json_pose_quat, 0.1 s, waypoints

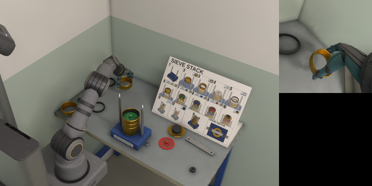R 628 140 65, 1 0 -100, 100 -9 1, 79, tips 13 -8 104, 18 84 105, 3 84 105. Base. Camera -506 -713 1207, 63 42 -65, 56 -83 1
{"arm": {"position": [0.628, 0.140, 0.065], "rotation": [0.002, 0.737, 0.676, 0.002], "gripper": 0.079, "thumb": [0.013, -0.008, 0.104], "index": [0.018, 0.084, 0.105], "middle": [0.003, 0.084, 0.105]}, "base": [0.000, 0.000, 0.000]}

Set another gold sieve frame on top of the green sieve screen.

{"arm": {"position": [0.587, 0.097, 0.107], "rotation": [0.000, 0.736, 0.677, 0.001], "gripper": 0.065, "thumb": [0.013, 0.013, 0.106], "index": [0.018, 0.069, 0.107], "middle": [0.003, 0.078, 0.106]}}
